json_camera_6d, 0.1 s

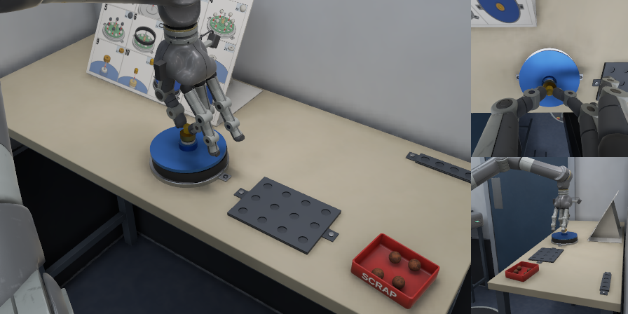R -95 -69 1067, 0 79 61, 78 38 -50, 10, tips 0 -18 175, 30 103 173, 0 16 178, -30 94 176. Camera 701, 0 -79 -61
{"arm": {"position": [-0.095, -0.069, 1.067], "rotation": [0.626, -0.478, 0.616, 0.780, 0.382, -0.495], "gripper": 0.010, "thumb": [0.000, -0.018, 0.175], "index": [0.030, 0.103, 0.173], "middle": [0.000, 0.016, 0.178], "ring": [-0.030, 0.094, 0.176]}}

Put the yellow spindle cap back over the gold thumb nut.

{"arm": {"position": [-0.095, -0.070, 1.067], "rotation": [0.626, -0.479, 0.616, 0.780, 0.383, -0.495], "gripper": 0.011, "thumb": [0.000, -0.020, 0.175], "index": [0.030, 0.105, 0.173], "middle": [0.000, 0.017, 0.178], "ring": [-0.030, 0.094, 0.176]}}
